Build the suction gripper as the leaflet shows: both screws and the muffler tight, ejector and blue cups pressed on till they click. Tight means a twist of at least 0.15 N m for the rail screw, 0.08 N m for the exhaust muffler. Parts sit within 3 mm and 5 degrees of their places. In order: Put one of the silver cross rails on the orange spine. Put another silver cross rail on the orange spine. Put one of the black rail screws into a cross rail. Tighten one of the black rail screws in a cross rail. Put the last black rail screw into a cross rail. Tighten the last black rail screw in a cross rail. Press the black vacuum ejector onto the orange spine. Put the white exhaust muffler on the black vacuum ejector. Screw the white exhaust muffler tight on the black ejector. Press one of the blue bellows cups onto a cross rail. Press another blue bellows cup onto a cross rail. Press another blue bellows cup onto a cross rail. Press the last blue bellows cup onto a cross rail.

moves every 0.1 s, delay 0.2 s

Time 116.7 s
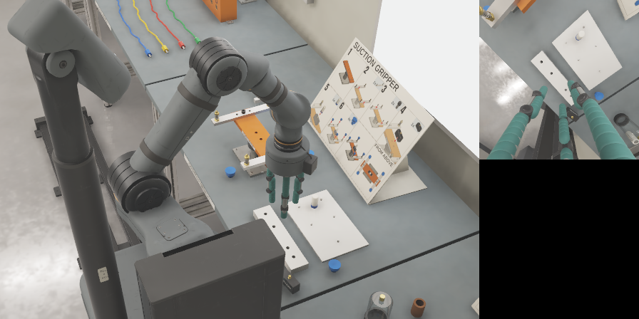C543 R527784515500600501588499547052e490668495

R503517443499497500500
R502525455499497500500
R502530469
R501528484498499500500
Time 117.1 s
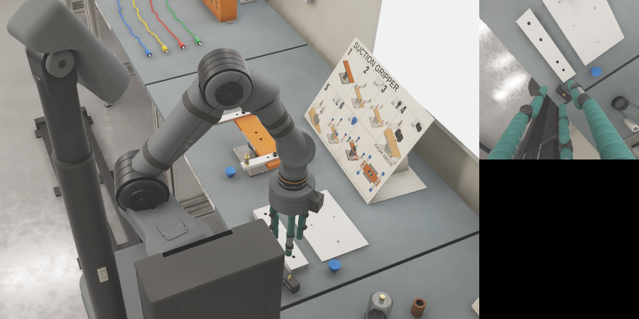C543 R528789489500600501586499551052e494668483

R500520495
R500511500
hold
hold
